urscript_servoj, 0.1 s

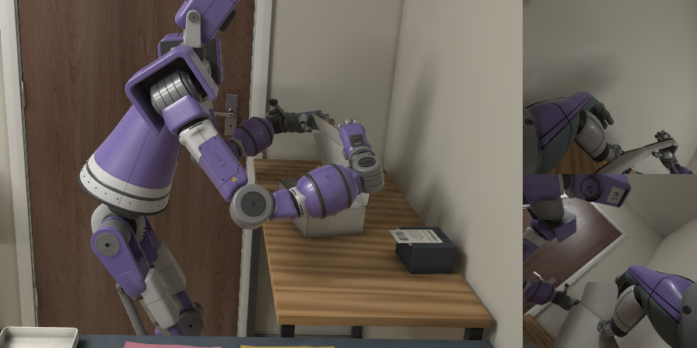R joints 55 25 -22 84 132 -75 -84, 478 -24 253, 2 91 -42, -19 41 89, 42, tips 15 18 125, 21 75 125, 4 75 125, -12 76 121. L joints 26 12 40 99 103 -84 4, 435 273 214, 13 -99 -6, -94 -11 -33, 39, tips 15 -20 124, 21 -74 126, 4 -75 126, -13 -76 122. Torso joints 475. Base. Camera 222 -1705 748, 2 94 -33, 100 0 6
servoj([0.9683, 0.4327, -0.3829, 1.4623, 2.3013, -1.3074, -1.4729]) # right
rq_move(143) # right
set_thumb([0.015, 0.018, 0.125]) # right
set_index([0.021, 0.075, 0.125]) # right
set_middle([0.004, 0.075, 0.125]) # right
set_ring([-0.012, 0.076, 0.121]) # right
servoj([0.4617, 0.2095, 0.7056, 1.7336, 1.7901, -1.4630, 0.0611]) # left
rq_move(151) # left
set_thumb([0.015, -0.020, 0.124]) # left
set_index([0.021, -0.074, 0.126]) # left
set_middle([0.004, -0.075, 0.126]) # left
set_ring([-0.013, -0.076, 0.122]) # left
set_torso([0.475])
set_base([0.000, 0.000, 0.0000])

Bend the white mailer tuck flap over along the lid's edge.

servoj([0.9739, 0.4461, -0.4036, 1.4616, 2.3199, -1.2960, -1.4853]) # right
set_thumb([0.014, 0.018, 0.125]) # right
servoj([0.4174, 0.2136, 0.6969, 1.7651, 1.8657, -1.4064, -0.0612]) # left
rq_move(144) # left
set_thumb([0.015, -0.018, 0.125]) # left
set_index([0.021, -0.075, 0.126]) # left
